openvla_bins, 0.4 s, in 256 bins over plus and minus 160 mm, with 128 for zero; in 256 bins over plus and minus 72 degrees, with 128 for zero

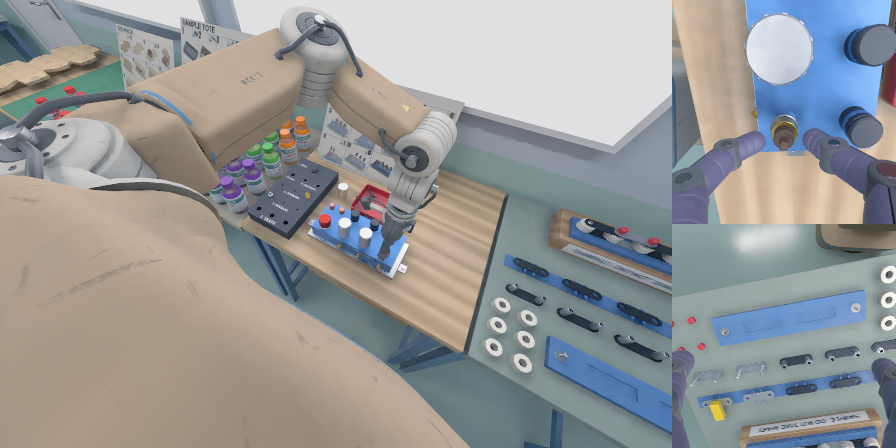R 614 222 214, 0 57 82, -72 -57 40, 126, tips 0 -74 146, 0 74 147. L 130 59 600, 0 57 82, 52 -70 49, 27, tips 0 22 146, 0 -21 147. Base. Head 44 55. Camera 579, 0 -57 -82

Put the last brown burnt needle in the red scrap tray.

128 128 128 128 128 128 255 128 128 128 128 128 128 128 128 128 128 128 128 15 128 122 128 128 134 128 128 128 128 128 128
